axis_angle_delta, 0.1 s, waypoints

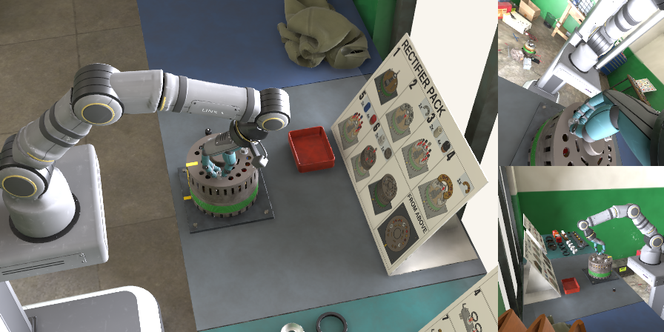R 435 -47 132, 0 0 -100, -92 40 0, 4, tips 13 31 104, 19 50 105, 5 46 104. Base. Camera 315 -1001 1279, 12 64 -76, 98 -21 -2

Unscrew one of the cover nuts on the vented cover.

position: -0.2 -0.1 0.0; rotation: -0.45 0.86 -0.25 0.2; gripper: 0.4; thumb: 0.0 -0.1 0.0; index: 0.0 0.1 0.0; middle: 0.0 0.1 0.0
base: 0.0 -0.1 0.0
